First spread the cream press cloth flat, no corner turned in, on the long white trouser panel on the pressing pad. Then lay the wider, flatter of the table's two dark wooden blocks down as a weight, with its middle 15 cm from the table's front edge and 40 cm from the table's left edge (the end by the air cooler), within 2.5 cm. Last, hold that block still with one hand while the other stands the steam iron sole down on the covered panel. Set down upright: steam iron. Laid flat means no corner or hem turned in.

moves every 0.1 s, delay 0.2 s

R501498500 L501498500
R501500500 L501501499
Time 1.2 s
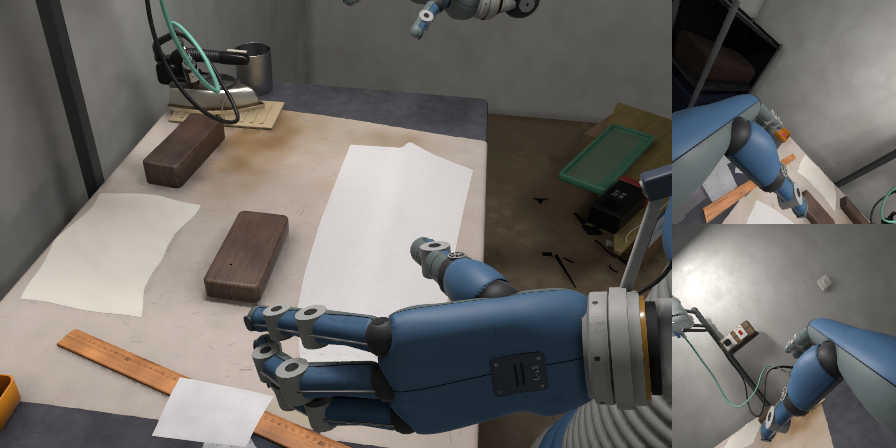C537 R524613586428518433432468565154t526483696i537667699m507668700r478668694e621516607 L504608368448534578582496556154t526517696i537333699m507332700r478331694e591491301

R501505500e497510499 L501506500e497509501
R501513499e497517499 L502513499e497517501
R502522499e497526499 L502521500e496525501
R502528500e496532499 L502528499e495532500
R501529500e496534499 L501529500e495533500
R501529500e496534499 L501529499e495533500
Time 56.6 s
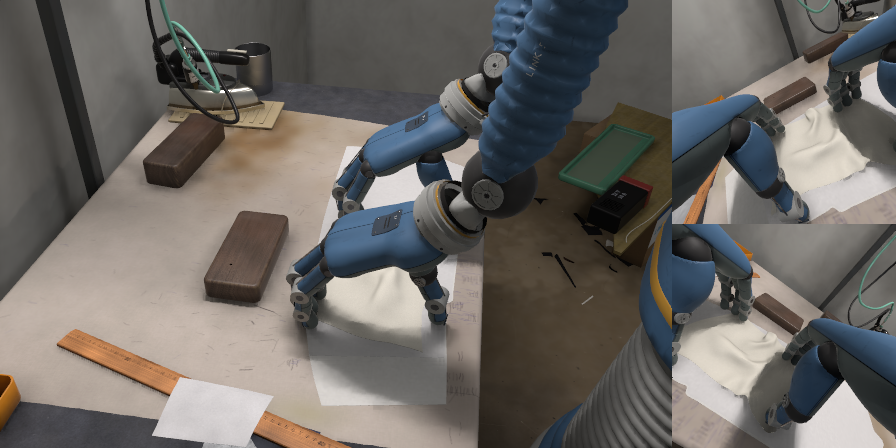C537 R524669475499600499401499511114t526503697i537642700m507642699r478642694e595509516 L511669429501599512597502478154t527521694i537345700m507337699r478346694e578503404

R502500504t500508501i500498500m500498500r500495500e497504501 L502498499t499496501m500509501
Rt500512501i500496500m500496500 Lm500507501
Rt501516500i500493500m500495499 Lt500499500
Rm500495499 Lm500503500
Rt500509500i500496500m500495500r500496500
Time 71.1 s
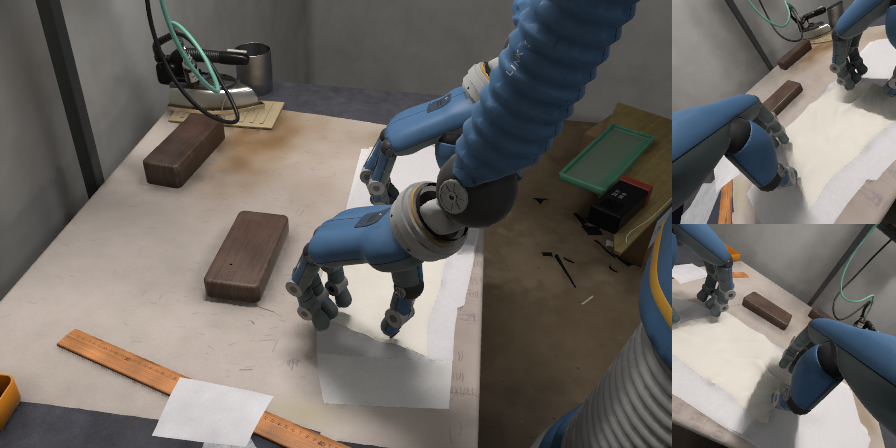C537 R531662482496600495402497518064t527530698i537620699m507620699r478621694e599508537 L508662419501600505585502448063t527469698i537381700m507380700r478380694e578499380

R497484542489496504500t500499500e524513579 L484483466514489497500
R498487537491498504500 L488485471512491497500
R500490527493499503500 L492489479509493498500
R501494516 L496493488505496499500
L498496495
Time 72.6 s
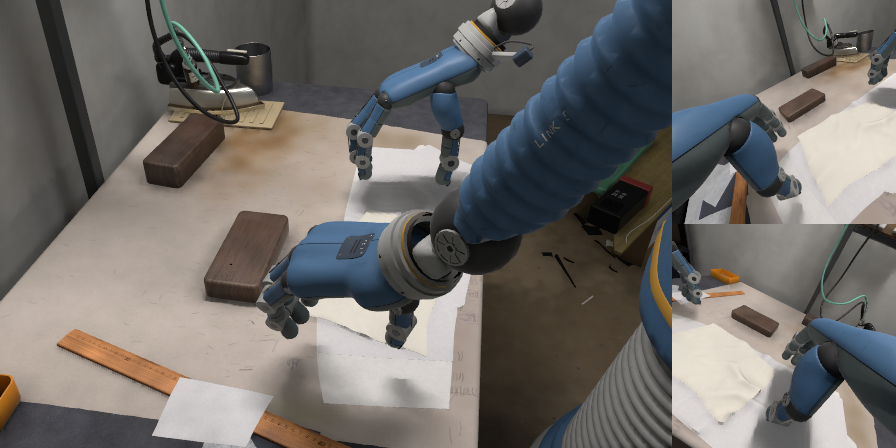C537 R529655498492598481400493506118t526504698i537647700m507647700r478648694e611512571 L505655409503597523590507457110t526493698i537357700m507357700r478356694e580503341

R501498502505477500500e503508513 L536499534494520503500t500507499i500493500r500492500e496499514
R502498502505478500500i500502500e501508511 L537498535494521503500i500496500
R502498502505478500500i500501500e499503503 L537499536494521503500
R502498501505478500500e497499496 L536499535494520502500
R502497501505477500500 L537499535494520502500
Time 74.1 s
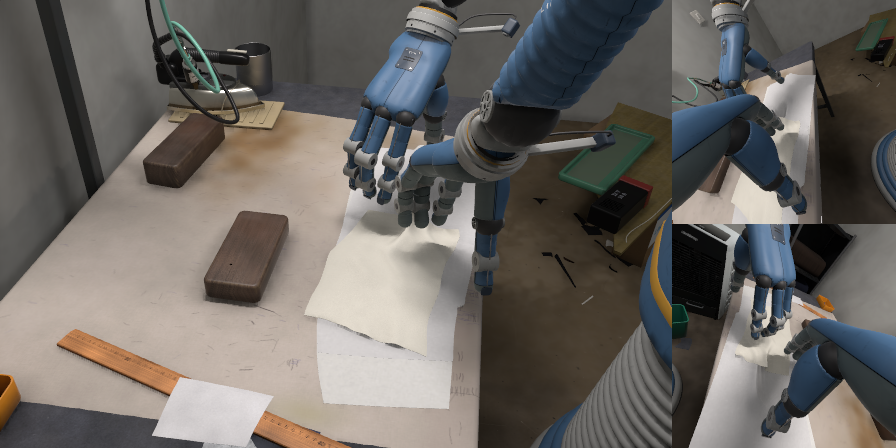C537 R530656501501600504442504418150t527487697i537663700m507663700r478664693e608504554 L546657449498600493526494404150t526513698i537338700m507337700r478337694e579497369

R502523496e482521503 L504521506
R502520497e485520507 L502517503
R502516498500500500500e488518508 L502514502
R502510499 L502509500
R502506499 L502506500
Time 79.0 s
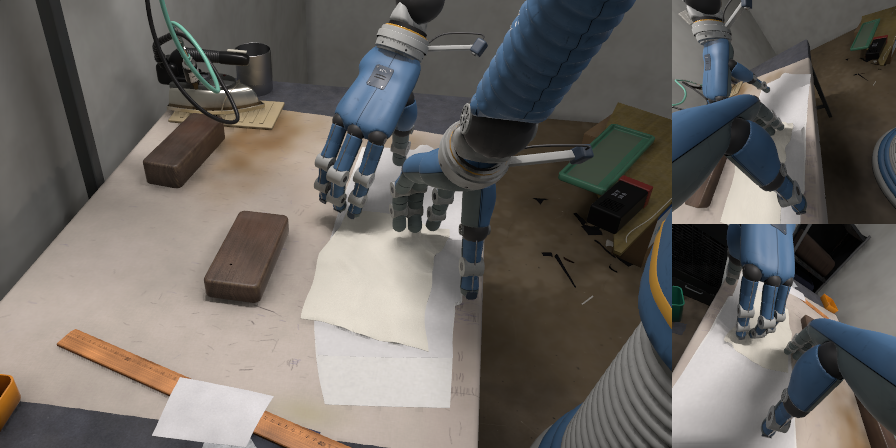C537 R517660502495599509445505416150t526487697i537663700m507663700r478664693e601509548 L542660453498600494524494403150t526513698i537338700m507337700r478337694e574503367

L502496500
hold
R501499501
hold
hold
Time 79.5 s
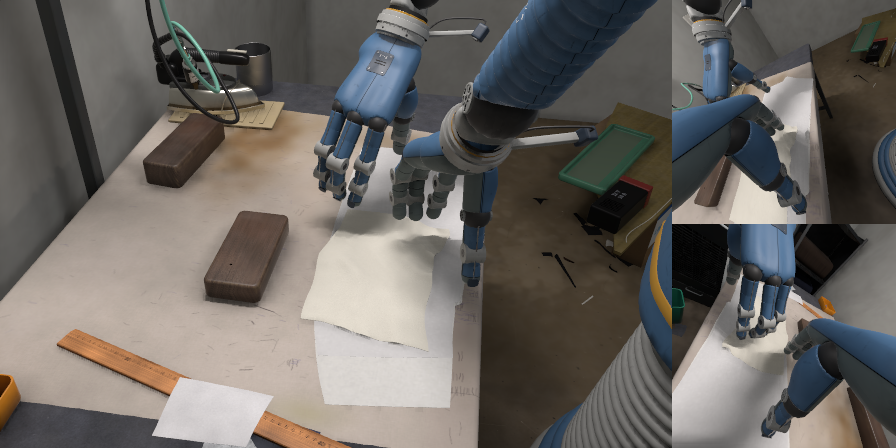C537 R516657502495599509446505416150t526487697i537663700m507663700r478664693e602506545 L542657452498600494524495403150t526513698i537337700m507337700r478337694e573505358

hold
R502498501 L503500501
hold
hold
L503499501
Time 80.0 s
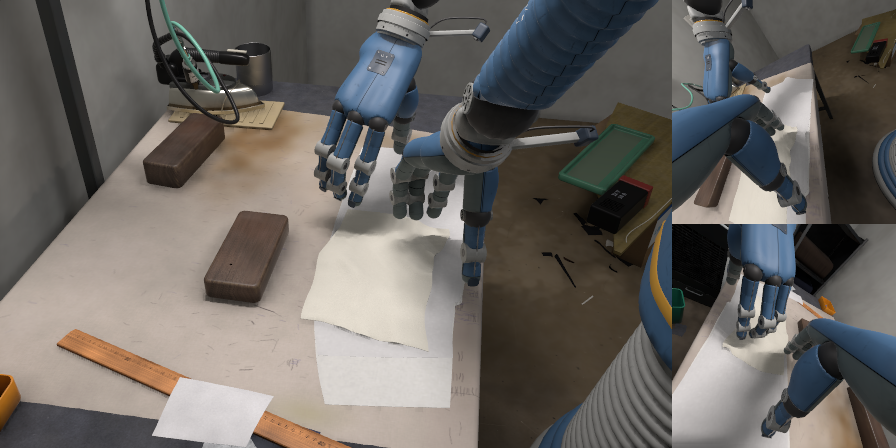C537 R517656502495599509446505416150t526487697i537663700m507663700r478664693e602506545 L542657453498600494524495403150t526513698i537337700m507337700r478337694e573505358

hold
hold
R501497502499503501500t500510501i500492500m500492500r500491500 Lt500494501i500505500m500504500r500504500
R500494505498506501500t500514501i500488500m500488500r500487500
R500490511497511503500t500512500i500490499m500488500r500487500 L501499500t500495500m500505500r500504500
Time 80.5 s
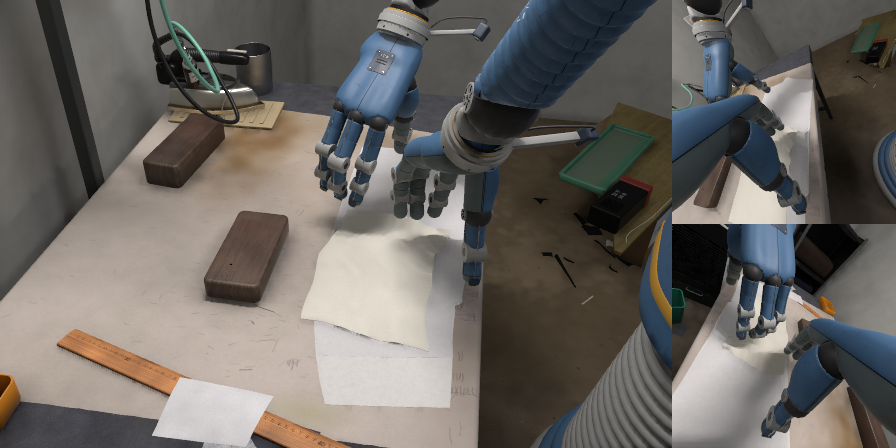C537 R517656502495599509445505416149t527487698i537662700m507662700r478663693e603506545 L542657453498600494524495403150t526513698i537338700m507337700r478337694e573505359

R499485516496516504500t500509500i500490500m500488500r500487500 L499499501500498500500t500497500i500503500m500505500r500504500
R499483520495519505500t500510500i500488500m500488500r500487500 L491497500501495500500i500504500m500505500r500504500
R499481521494521505500t500511500i500488500m500488500r500487500 L483495500502491499500i500501500m500501500r500503500
R499482522494522505500t500509500i500489500m500488500r500487500 L471493499504486499500t500490501i500504501m500502500
R499481522494522505500t500509500i500488500m500488500r500488500 L462492499505482498500t500499500i499500500m500501500
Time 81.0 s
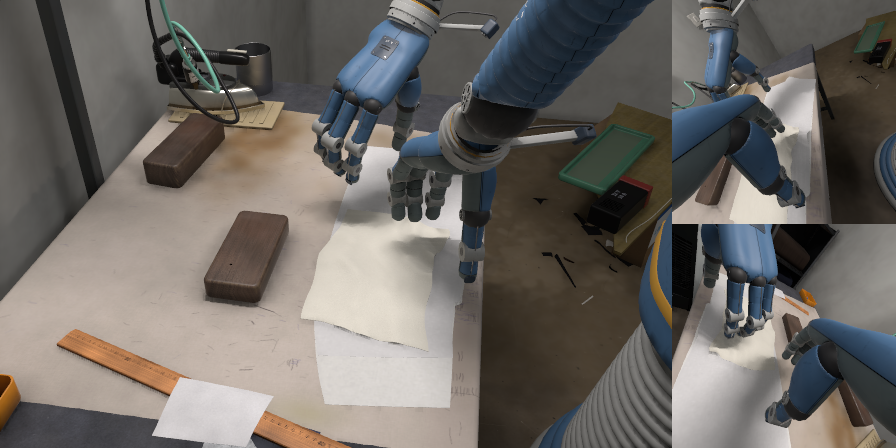C537 R516652507492600506430498429108t527508699i537641700m507642700r478640693e608505555 L540656453499600495528495404134t527505699i537346700m507345700r478344694e573504360

R499482522494521505500t500509500i500488500m500488500r500488500e521519551 L455491498505479498500t500494501i500505500m500503500
R499482522494521505500t500508500i500488500m500488500r500488500e520522548 L452490498506477498500t500504499i500499499m500501500
R499482521494521505500t500509500i500488500m500488500r500488500e519524544 L451489497506477498500t500498500i500499500m500501500
R498482520494522505500t500509500i500488500m500488500r500490500 L450488497506476498500t500504499i500497500m500499500
R498483520494522505500t500510500i500494500m500495500r500495500 L449488496506476499500i500499500
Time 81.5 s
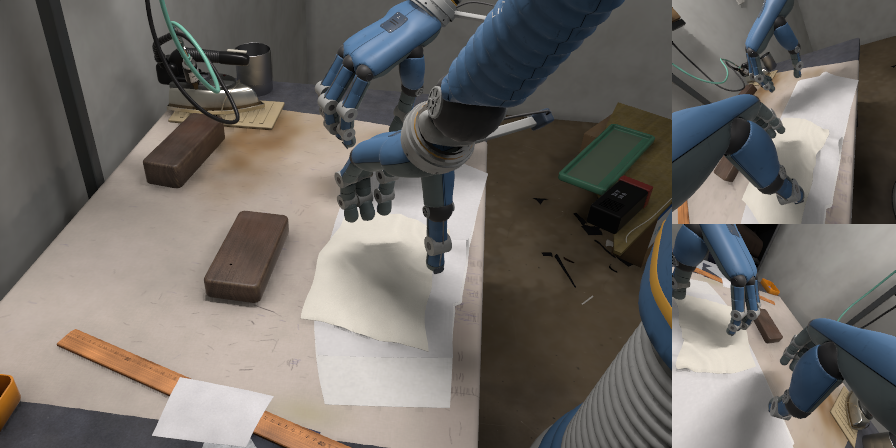C537 R514644517486599501411487456075t527522698i537623700m507622700r478620693e619511579 L524653453504600503553500415128t527501699i537348700m507347700r478345694e574503364

R496484519494521505500t500511500i500494500m500495500r500497500 L449489497506476499500
R494486519495521505500t500502499i500497499m500498499 L449490499506477499500
R492487518495521505500t500512498i500490499m500494499 L448493501505477499500
R491488516495521504500t500501500i500499500m500499500 L446498505505478499500
R490488516495521505500t500511498i500496499m500498499 L444503508505478499500
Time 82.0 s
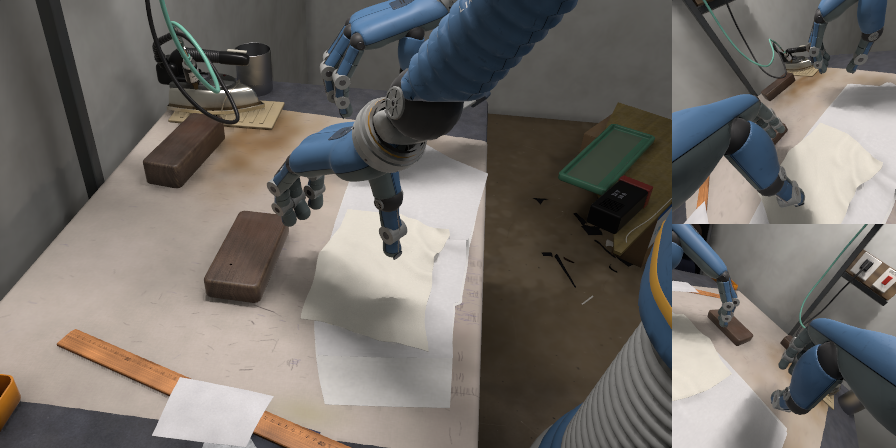C537 R512638525478597498403478489051t527534698i537611699m507612699r478612693e627521595 L502650453506599513579504438131t526504698i537347700m507346700r478345694e574502372

R489488516495521505500t499500501i500504501m500501501e489506497 L443506511505479500500
R490489516495522505500 L443509513505479500500
R490489515495522505500i500503501m500501501 L447508514505480501500
R490489515495522504500t500499500 L453508513505482501500
R490489514495521504500 L464505510504486502500
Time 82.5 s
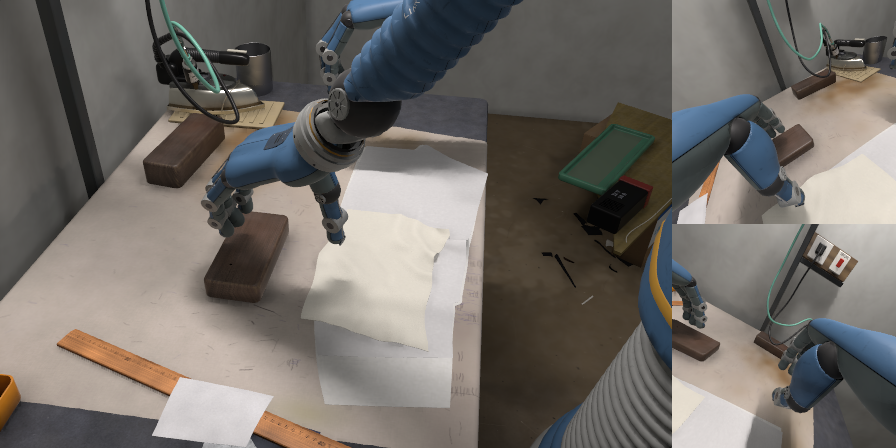C537 R507633533470595498407471522045t526540698i537610700m507610700r478612693e626525598 L478652457505597522594503466132t526504698i537346700m507346700r478345694e569509384

R490488515495522504500 L475503507502490502500
R490488514496522505500 L487501503501494503500
R490488515496522505500
R490489515496522505500
R489489514495521505500
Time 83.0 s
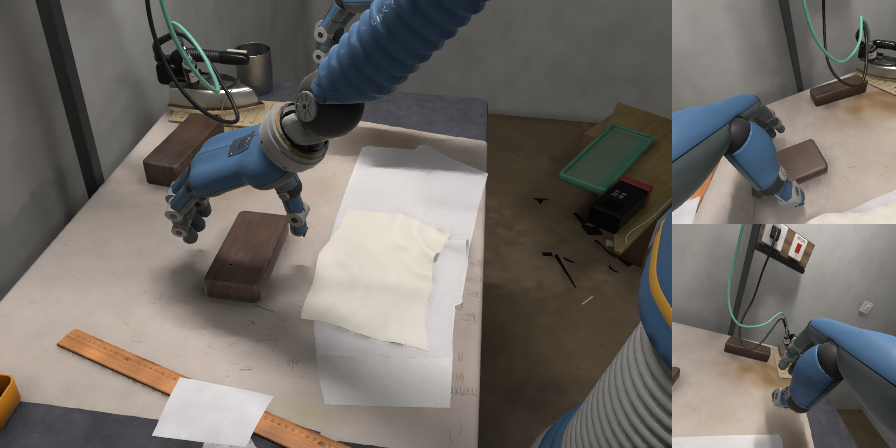C537 R502628540463593501422468553045t526539698i537610700m507610700r478612693e621525595 L465654461502596526598503482132t526504698i537346700m507346700r478345694e565515396

R489488514496521505500
R490489513496520504500
R492490510497516503500
R494493506498512502500 L501498499
R497496503
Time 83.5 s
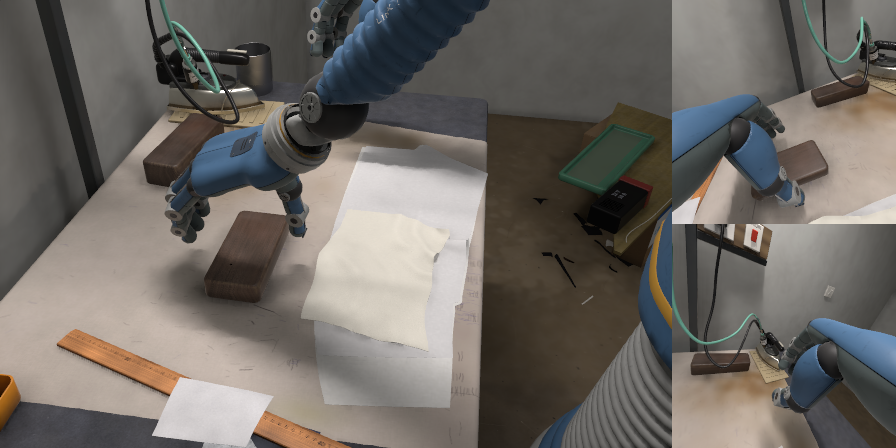C537 R497624548458591506444469577046t526539698i537610700m507610700r478612693e615525589 L465655461500596526598505482132t526504698i537346700m507346700r478345694e566515400

R499497501500503501500
R500498499
hold
hold
hold
hold
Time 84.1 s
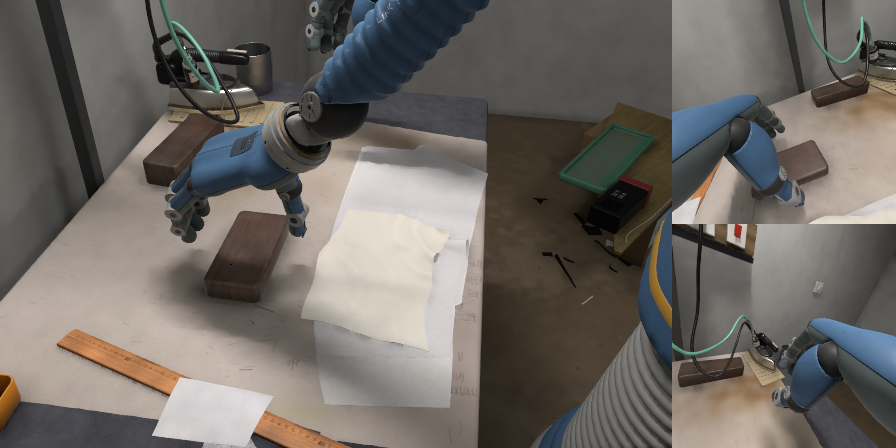C537 R496623549457590508451469582046t526539698i537610700m507610700r478612693e612525586 L465654461500597526598505482132t526504698i537346700m507346700r478345694e567515400

R501498498 L501499498
R500498498 L500498497
hold
L500498498
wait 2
L501503499
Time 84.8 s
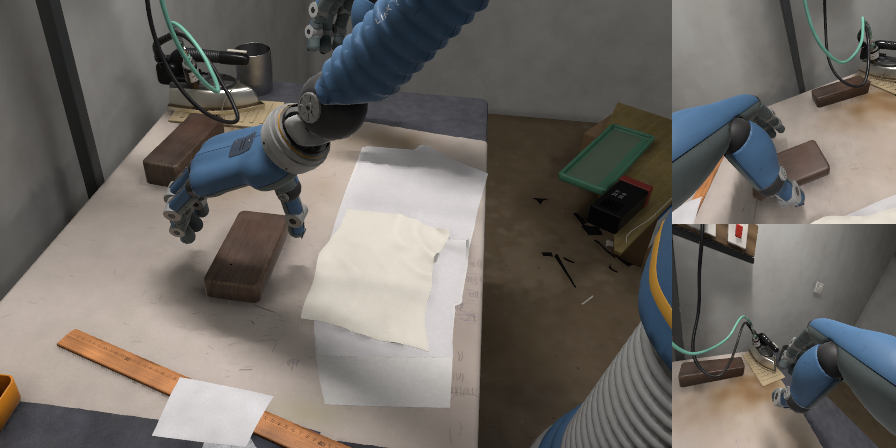C537 R496623549457590508451469581046t526539698i537610700m507610700r478612693e612524585 L464654460500597526598505482132t526504698i537346700m507346700r478345694e566515399

L501508499
L502517499
L502522499
L502524499
L502521499
L501515500
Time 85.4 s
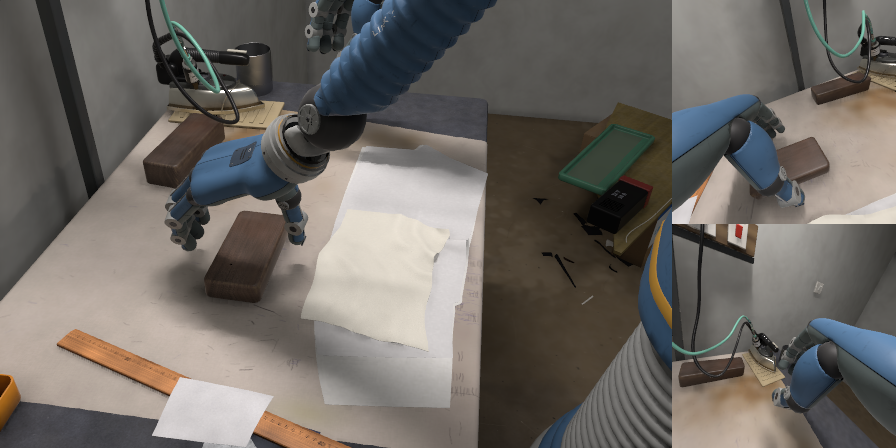C537 R496623549457590508451469582046t526539698i537610700m507610700r478612693e612524585 L464659460500597526598505482132t526504698i537346700m507346700r478345694e565518401

L501510499
hold
hold
hold
hold
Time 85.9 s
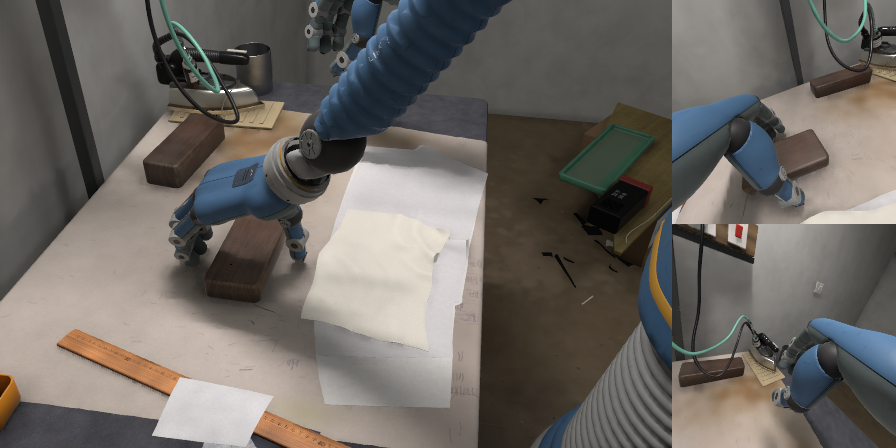C537 R496623549457590508451469581046t526539698i537610700m507610700r478612693e612524585 L464666460500596526598505482132t526504698i537346700m507346700r478345694e563522404

Lt500496500i500504500m500505500r500504500
hold
Li500503500m500505500r500505500
Lt500497500i500503500m500505500r500505500
Lt500497500i500503500m500505500r500505500
Lt500497500i500503500m500505500r500505500
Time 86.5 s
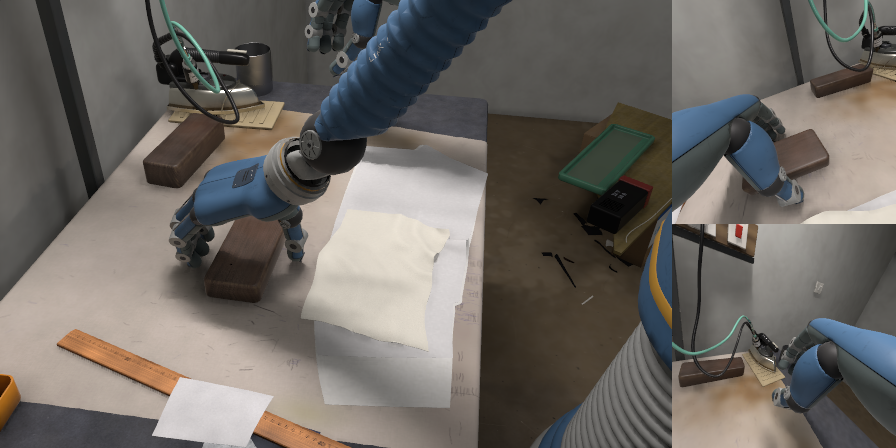C537 R496623549457590508451469581046t526539698i537610700m507610700r478612693e612524585 L464666460500596526598505482123t527500698i537350700m507351700r478349694e563522404

Lt500497500i500504500m500505500r499505500
Lt500497500m500505500r499505500
Lt500497500i500504500m500505500r500505500
Lt500497500i500504500m500505500r500505500
Lt500497500m500505500r500505500
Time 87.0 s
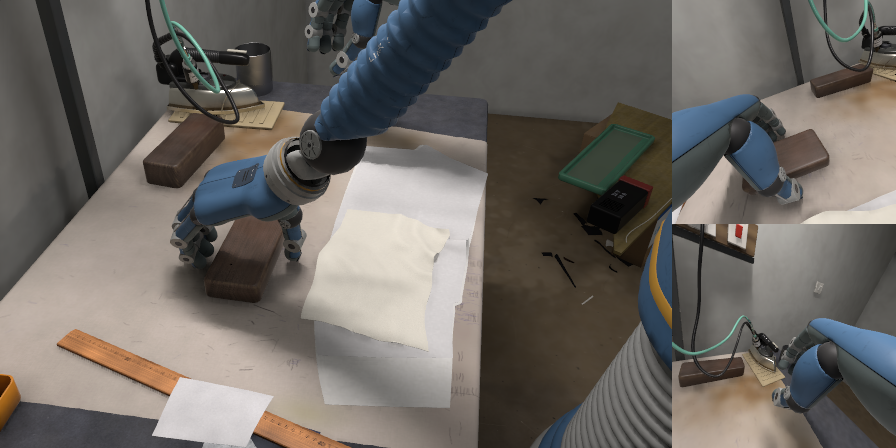C537 R496623549457590508451469581046t526539698i537610700m507610700r478612693e612524585 L464666460500596526598505482112t527495698i537356700m507359700r478357694e563522404

Lt500497500i500504500m500505500r500505500
Lt500497500i500504500m500505500r500505500
Lt500497500i500504500m500505500r500505500
Lt500497500i500504500m500505500r500505500
Lt500496500i501504500m500505500r500505500
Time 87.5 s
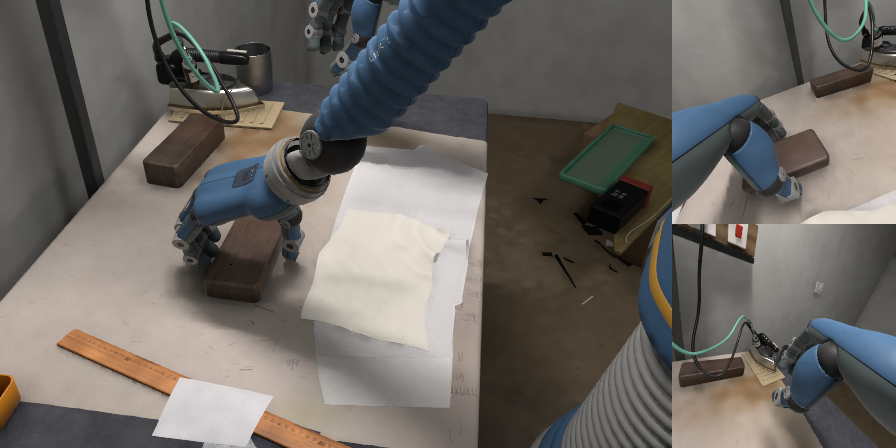C537 R496623549457590508451469581046t526539698i537610700m507610700r478612693e612524585 L464666460500597526598505482100t527491698i536362700m507367700r478365694e563522404

Li501504500m499500500r500505500
Lt500496500i500504500m500499500r500501500
Lt500496500i500505500r500499500
Lt500496500i500505500
Lt500496500i500505500
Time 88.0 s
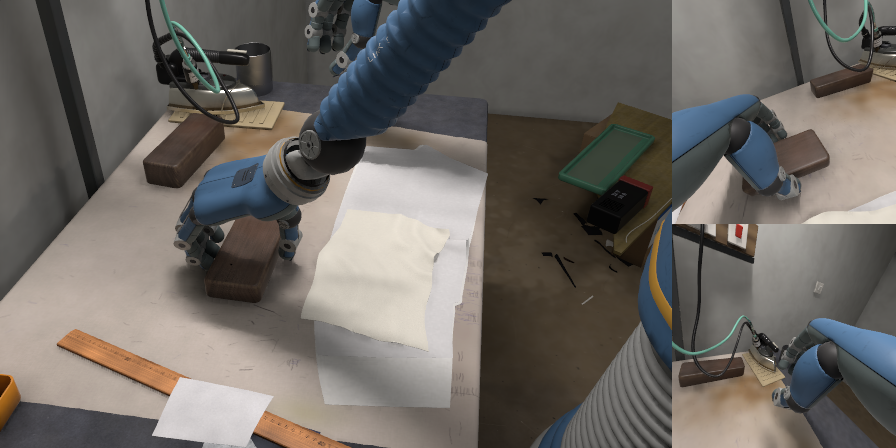C537 R496623549457590508451469581046t526539698i537610700m507610700r478612693e612524585 L464666460500597526598505482091t527486698i537368700m507370700r478371694e563522404

Lt500495500i500499500
Lt499500500i500499500
Lt500488499i500507499m500504499r500502500
Lt501475497i499516498m500508498r500504500
Lt502465494i499522497m500511497r500505499
Lm500510498r500506499
Lt502464494i500523497m500512498
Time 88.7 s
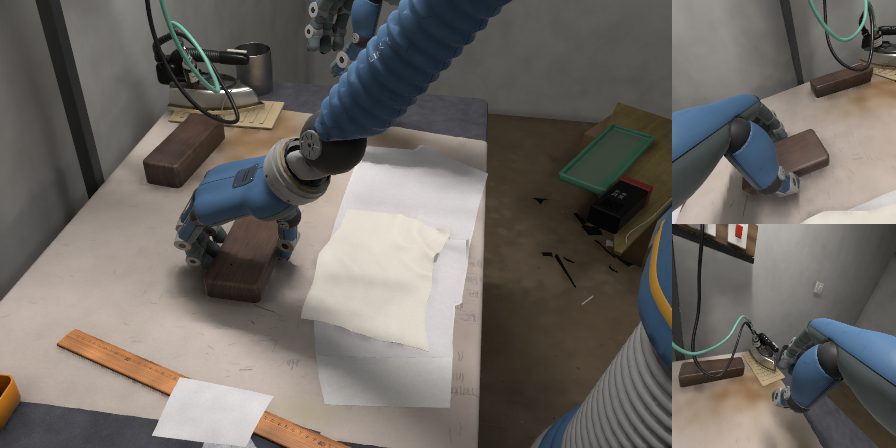C537 R496623549457590508451469582046t526539698i537610700m507610700r478612693e612524585 L464666460500597526598505482083t527480698i537371700m507370699r478370694e563522404

L501498499
hold
hold
R499498501500501500500 L502493499500501500500
R496498504499502501500 L503487498500503500500
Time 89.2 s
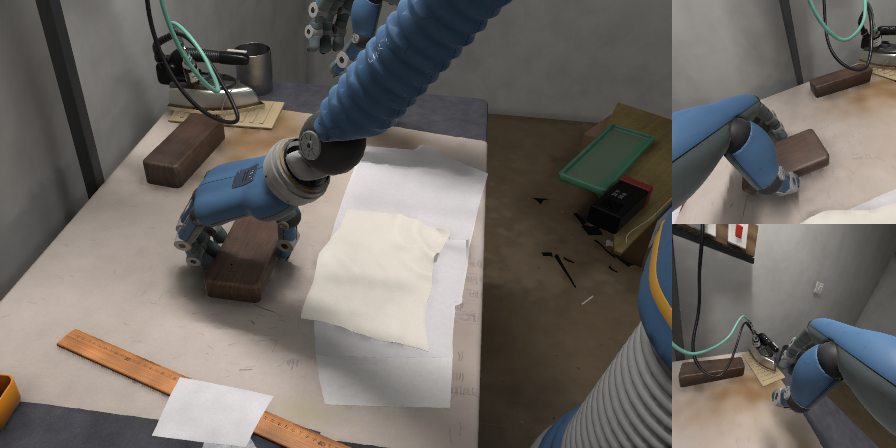C537 R496623549457590508451469581046t526539698i537610700m507610700r478612693e612524585 L464666460500596526598505482082t527479698i537372699m507371699r478371693e563522404

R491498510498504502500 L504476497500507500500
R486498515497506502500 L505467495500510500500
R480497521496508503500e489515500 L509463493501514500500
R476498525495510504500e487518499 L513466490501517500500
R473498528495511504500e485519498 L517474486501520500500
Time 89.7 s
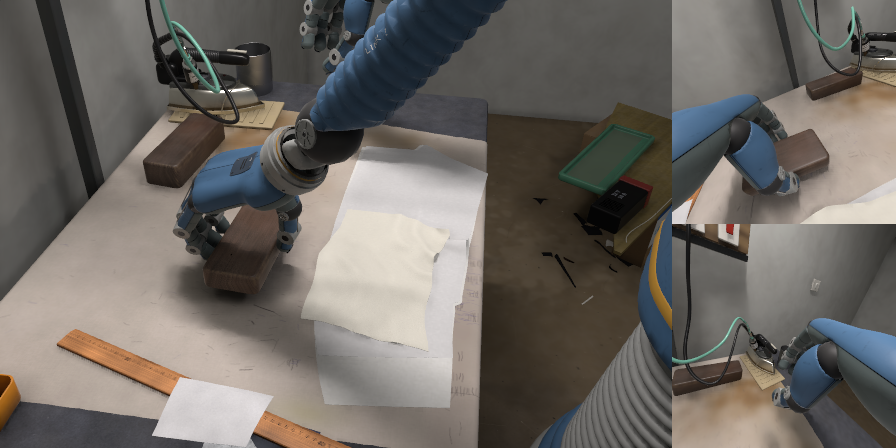C537 R492623553456590508455471585046t526539698i537610700m507610700r478612693e611525585 L466660460502597525597505474081t527479698i537372700m507372699r478371693e562520395

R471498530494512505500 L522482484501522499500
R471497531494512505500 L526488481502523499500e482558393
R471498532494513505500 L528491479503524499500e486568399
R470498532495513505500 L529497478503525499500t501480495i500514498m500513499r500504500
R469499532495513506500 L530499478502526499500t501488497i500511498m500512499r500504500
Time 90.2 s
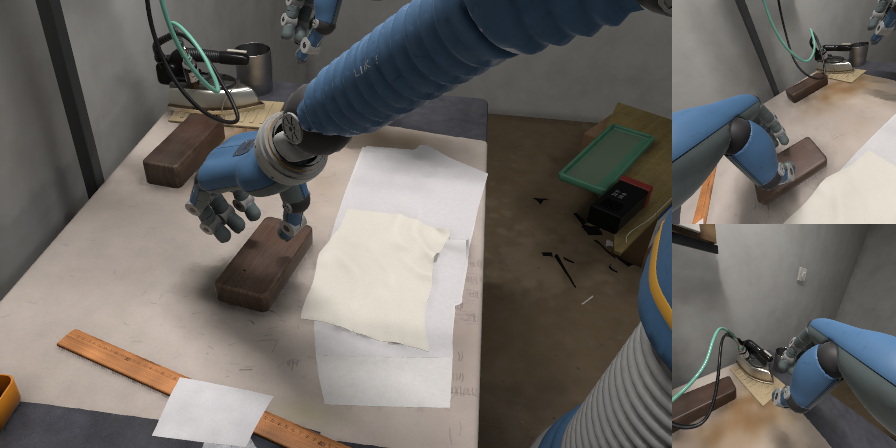C537 R480623565453588507471477593046t526539698i537610700m507610700r478612693e608531586 L474652454509597522585504447036t528449694i537392697m507381697r478375693e559525359

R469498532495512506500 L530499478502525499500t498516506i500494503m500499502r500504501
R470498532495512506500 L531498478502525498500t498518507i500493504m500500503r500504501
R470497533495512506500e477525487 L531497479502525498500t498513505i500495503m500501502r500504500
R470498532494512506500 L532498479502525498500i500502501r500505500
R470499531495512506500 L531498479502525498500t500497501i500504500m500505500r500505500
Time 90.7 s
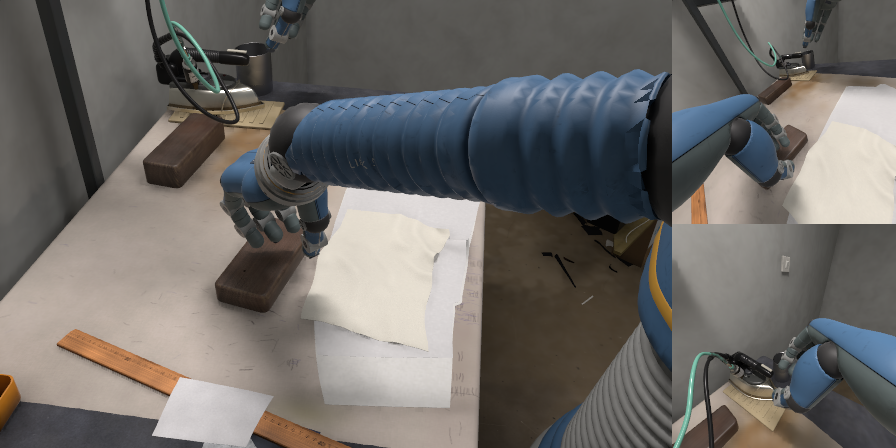C537 R466623579450586508490485598046t526539698i537610700m507610700r478612693e601537582 L487652445516597518561505421037t527454697i537393699m507388699r478381694e558547330

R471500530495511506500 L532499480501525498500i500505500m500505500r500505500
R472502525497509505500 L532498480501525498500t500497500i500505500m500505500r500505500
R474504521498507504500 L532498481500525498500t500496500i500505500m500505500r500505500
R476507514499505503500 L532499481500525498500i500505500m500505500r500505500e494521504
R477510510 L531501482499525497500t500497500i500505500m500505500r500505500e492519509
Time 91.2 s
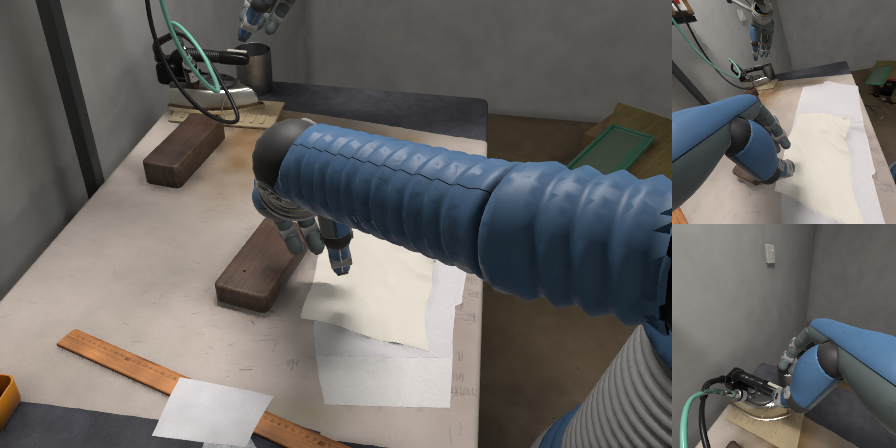C537 R452624591447584509506493600046t526539698i537610700m507610700r478612693e593545577 L499651437521597512529506404027t527451698i537400700m507396699r478389694e560560319

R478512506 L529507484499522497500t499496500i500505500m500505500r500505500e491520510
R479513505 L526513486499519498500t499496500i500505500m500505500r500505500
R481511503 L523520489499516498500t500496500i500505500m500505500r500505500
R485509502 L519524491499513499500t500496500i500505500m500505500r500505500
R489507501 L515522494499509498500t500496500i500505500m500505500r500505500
